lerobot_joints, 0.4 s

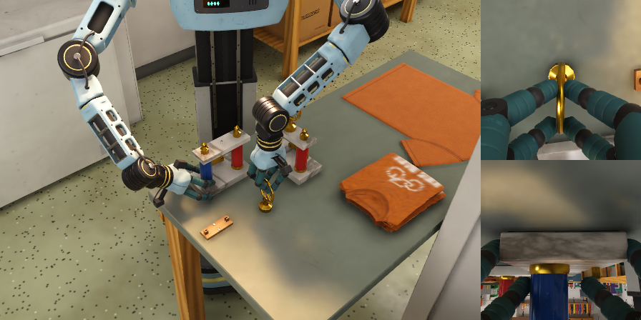R joints 52 40 -99 68 -47 62 -32, 351 -125 31, -41 67 -62, -85 -52 0, 90, tips 19 -51 131, 19 55 130, -19 26 131, -19 -34 132. L joints 87 12 -124 84 -89 55 2, 451 43 97, 0 0 -100, 35 -94 0, 1, tips 19 8 130, 19 -9 131, -19 -9 131, -19 8 131. Torso joints 851. Base. Camera 1320 -154 985, -73 11 -67, 15 99 0
{"right_j1.pos": 51.8, "right_j2.pos": 39.6, "right_j3.pos": -99.2, "right_j4.pos": 68.1, "right_j5.pos": -46.9, "right_j6.pos": 61.7, "right_j7.pos": -31.6, "right_grip.pos": 81, "right_thumb_x.pos": 19.0, "right_thumb_y.pos": -50.7, "right_thumb_z.pos": 130.6, "right_index_x.pos": 18.6, "right_index_y.pos": 55.5, "right_index_z.pos": 130.4, "right_middle_x.pos": -18.6, "right_middle_y.pos": 25.6, "right_middle_z.pos": 130.9, "right_ring_x.pos": -18.6, "right_ring_y.pos": -33.8, "right_ring_z.pos": 131.8, "left_j1.pos": 87.4, "left_j2.pos": 12.5, "left_j3.pos": -124.0, "left_j4.pos": 83.6, "left_j5.pos": -88.8, "left_j6.pos": 55.4, "left_j7.pos": 2.1, "left_grip.pos": 1, "left_thumb_x.pos": 18.6, "left_thumb_y.pos": 8.3, "left_thumb_z.pos": 130.1, "left_index_x.pos": 18.6, "left_index_y.pos": -8.5, "left_index_z.pos": 130.6, "left_middle_x.pos": -18.6, "left_middle_y.pos": -8.9, "left_middle_z.pos": 130.5, "left_ring_x.pos": -18.6, "left_ring_y.pos": 8.0, "left_ring_z.pos": 130.6, "t1.pos": 851.0, "forward.pos": 0.0, "left.pos": 0.0, "turn_left.pos": 0.0}

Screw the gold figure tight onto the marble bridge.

{"right_j1.pos": 51.8, "right_j2.pos": 39.6, "right_j3.pos": -99.2, "right_j4.pos": 68.1, "right_j5.pos": -46.9, "right_j6.pos": 61.7, "right_j7.pos": -31.7, "right_grip.pos": 68, "right_thumb_x.pos": 18.0, "right_thumb_y.pos": -45.7, "right_thumb_z.pos": 131.6, "right_index_x.pos": 19.1, "right_index_y.pos": 44.9, "right_index_z.pos": 132.0, "right_middle_x.pos": -18.6, "right_middle_y.pos": 45.8, "right_middle_z.pos": 132.0, "right_ring_x.pos": -18.6, "right_ring_y.pos": -45.0, "right_ring_z.pos": 131.8, "left_j1.pos": 89.1, "left_j2.pos": 13.4, "left_j3.pos": -123.3, "left_j4.pos": 85.5, "left_j5.pos": -88.1, "left_j6.pos": 56.6, "left_j7.pos": 3.9, "left_grip.pos": 0, "left_thumb_x.pos": 18.5, "left_thumb_y.pos": -9.0, "left_thumb_z.pos": 120.5, "left_index_x.pos": 18.6, "left_index_y.pos": 18.0, "left_index_z.pos": 113.8, "left_middle_x.pos": -18.6, "left_middle_y.pos": 16.9, "left_middle_z.pos": 114.5, "left_ring_x.pos": -18.6, "left_ring_y.pos": -17.5, "left_ring_z.pos": 114.0, "t1.pos": 851.0, "forward.pos": -0.2, "left.pos": 0.0, "turn_left.pos": 0.0}
